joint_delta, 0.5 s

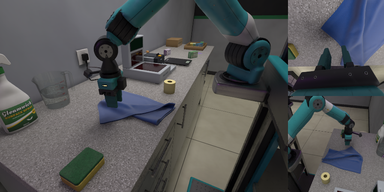R joints -38 41 97 3 44 23, 620 194 1000, 0 -5 -100, 23 -97 5, 32. Torso joints 753. Camera 303 566 1275, 41 -78 -47, -89 -46 -1

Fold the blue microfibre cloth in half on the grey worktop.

R488629353509515449500
